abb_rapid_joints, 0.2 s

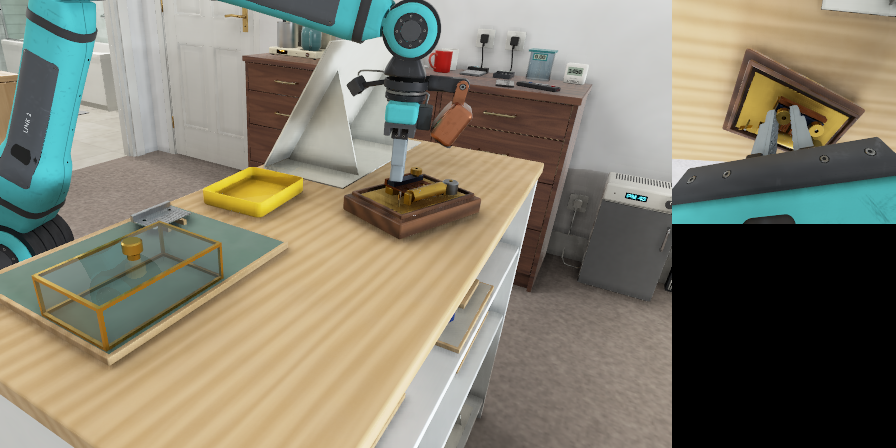R joints -15 18 85 0 77 2, 807 200 73, 0 0 -100, -23 97 0, 18. Camera 1044 -549 334, -38 82 -42, 90 44 5
MoveAbsJ [-15.0,17.6,84.6,0.0,77.4,1.5], vmax, fine, tool0;
g_MoveTo 17.7;

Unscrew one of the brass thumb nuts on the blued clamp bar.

MoveAbsJ [-15.1,17.7,84.7,0.1,77.4,-34.9], vmax, fine, tool0;
g_MoveTo 11.7;
